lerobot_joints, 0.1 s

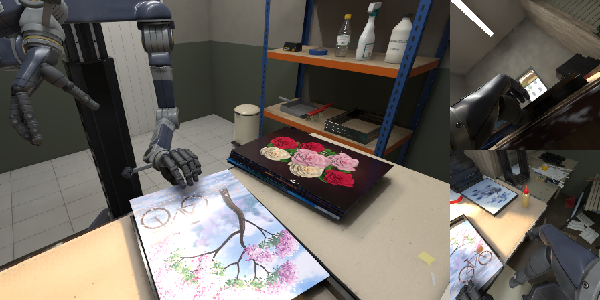R joints 41 98 -70 112 -110 112 -31, 479 -172 220, 39 33 -86, 26 -93 -24, 96, tips 15 -12 123, 21 106 124, 4 106 125, -13 107 122, -28 104 102. L joints -29 8 -5 77 50 37 -56, 582 5 42, 95 -4 -32, -32 8 -95, 18, tips 15 -28 125, 21 -62 125, 4 -62 126, -12 -62 122, -28 -64 109. Torso joints 484. Camera 1017 -205 396, -70 53 -48, 61 79 -2
{"right_j1.pos": 41.2, "right_j2.pos": 97.8, "right_j3.pos": -70.1, "right_j4.pos": 112.0, "right_j5.pos": -110.3, "right_j6.pos": 111.8, "right_j7.pos": -30.8, "right_grip.pos": 100, "right_thumb_x.pos": 14.9, "right_thumb_y.pos": -11.9, "right_thumb_z.pos": 123.1, "right_index_x.pos": 21.1, "right_index_y.pos": 105.6, "right_index_z.pos": 124.2, "right_middle_x.pos": 3.9, "right_middle_y.pos": 106.2, "right_middle_z.pos": 125.3, "right_ring_x.pos": -12.6, "right_ring_y.pos": 106.7, "right_ring_z.pos": 121.6, "right_little_x.pos": -28.1, "right_little_y.pos": 104.3, "right_little_z.pos": 102.2, "left_j1.pos": -28.6, "left_j2.pos": 7.7, "left_j3.pos": -4.8, "left_j4.pos": 76.8, "left_j5.pos": 49.8, "left_j6.pos": 36.9, "left_j7.pos": -56.1, "left_grip.pos": 19, "left_thumb_x.pos": 14.8, "left_thumb_y.pos": -28.4, "left_thumb_z.pos": 124.6, "left_index_x.pos": 21.0, "left_index_y.pos": -61.6, "left_index_z.pos": 125.4, "left_middle_x.pos": 4.0, "left_middle_y.pos": -61.6, "left_middle_z.pos": 125.5, "left_ring_x.pos": -12.3, "left_ring_y.pos": -61.5, "left_ring_z.pos": 121.8, "left_little_x.pos": -27.8, "left_little_y.pos": -63.5, "left_little_z.pos": 109.2, "t1.pos": 484.2}

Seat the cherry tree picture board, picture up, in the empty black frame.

{"right_j1.pos": 41.2, "right_j2.pos": 97.8, "right_j3.pos": -70.1, "right_j4.pos": 112.1, "right_j5.pos": -110.3, "right_j6.pos": 111.8, "right_j7.pos": -30.8, "right_grip.pos": 100, "right_thumb_x.pos": 14.9, "right_thumb_y.pos": -11.9, "right_thumb_z.pos": 123.1, "right_index_x.pos": 21.1, "right_index_y.pos": 105.6, "right_index_z.pos": 124.3, "right_middle_x.pos": 3.9, "right_middle_y.pos": 106.2, "right_middle_z.pos": 125.3, "right_ring_x.pos": -12.6, "right_ring_y.pos": 106.7, "right_ring_z.pos": 121.6, "right_little_x.pos": -28.2, "right_little_y.pos": 104.3, "right_little_z.pos": 102.2, "left_j1.pos": -33.6, "left_j2.pos": 8.5, "left_j3.pos": -1.7, "left_j4.pos": 80.6, "left_j5.pos": 70.5, "left_j6.pos": 36.5, "left_j7.pos": -74.4, "left_grip.pos": 15, "left_thumb_x.pos": 13.8, "left_thumb_y.pos": -32.4, "left_thumb_z.pos": 124.6, "left_index_x.pos": 21.1, "left_index_y.pos": -61.5, "left_index_z.pos": 125.4, "left_middle_x.pos": 4.1, "left_middle_y.pos": -61.5, "left_middle_z.pos": 125.6, "left_ring_x.pos": -12.3, "left_ring_y.pos": -61.6, "left_ring_z.pos": 121.8, "left_little_x.pos": -28.6, "left_little_y.pos": -63.1, "left_little_z.pos": 109.0, "t1.pos": 484.3}
